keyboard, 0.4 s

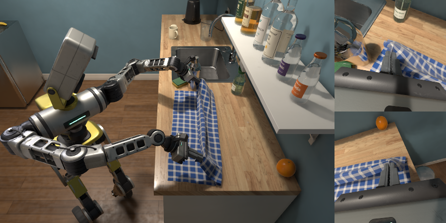R 134 750 540, 85 52 -6, -7 0 -100, 2. L 181 743 1078, 70 67 23, 23 8 -97, 2. Camera 1775, 0 68 74, 100 0 0

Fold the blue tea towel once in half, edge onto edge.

R> a43 f39 w6 i1 j18 x1 L> a46 f42 w7 k3 e6 j11 x2
